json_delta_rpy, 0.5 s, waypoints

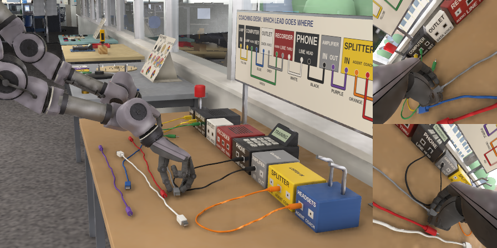R 584 -260 818, -3 -17 -98, 99 -14 -1, 18, tips 15 31 124, 22 63 126, 5 64 126, -11 40 66, -27 38 59. L 622 235 820, -3 17 -98, -99 -17 0, 22, tips 15 -28 125, 22 -66 126, 5 -66 125, -11 -40 66, -27 -38 59. Base. Camera 276 -1351 1291, 28 92 -26, 96 -29 0

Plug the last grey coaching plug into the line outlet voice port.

{"right": {"position": {"x": 0.0, "y": -0.2, "z": -2.5}, "rotation": {"roll": 0.0, "pitch": -0.1, "yaw": 0.0}, "grip": 0.09, "thumb": {"thumb_x": -0.1, "thumb_y": 5.0, "thumb_z": 0.2}, "index": {"index_x": 0.0, "index_y": -4.6, "index_z": -0.5}, "middle": {"middle_x": 0.0, "middle_y": -5.9, "middle_z": 0.0}, "ring": {"ring_x": 0.0, "ring_y": 0.1, "ring_z": 0.3}, "little": {"little_x": 0.0, "little_y": 0.1, "little_z": -0.1}}, "left": {"position": {"x": 0.1, "y": -0.6, "z": -3.5}, "rotation": {"roll": -0.1, "pitch": -0.1, "yaw": 0.0}, "grip": 0.13, "thumb": {"thumb_x": 0.0, "thumb_y": -6.0, "thumb_z": 0.0}, "index": {"index_x": -1.0, "index_y": 6.2, "index_z": 0.0}, "middle": {"middle_x": 0.0, "middle_y": 5.0, "middle_z": 0.0}, "ring": {"ring_x": -0.3, "ring_y": -0.4, "ring_z": -0.5}, "little": {"little_x": -0.3, "little_y": 0.1, "little_z": 0.1}}, "base": {"forward": 0.1, "left": -0.2, "turn_left": 0.0}}
